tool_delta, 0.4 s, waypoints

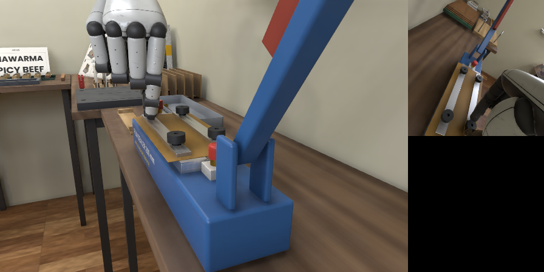R -87 102 485, 0 100 0, 21 0 -98, 5, tips 21 47 176, 22 85 179, 9 63 89, -15 60 80, -31 59 73. Base. Camera 205, 0 31 95, 100 0 0

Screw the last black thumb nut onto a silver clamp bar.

R501500500500500500504t500497500i500503500m500500500r500500500l501499501 B500500500
